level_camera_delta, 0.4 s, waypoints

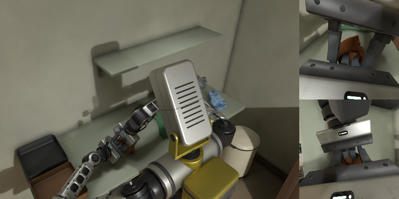R -154 857 772, -55 83 -4, -66 -40 64, 49. L -120 868 814, 58 27 77, 66 40 -64, 4. Base. Camera 917, 0 60 80, 100 0 0

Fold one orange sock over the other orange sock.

R500500500 L500500500500500501505
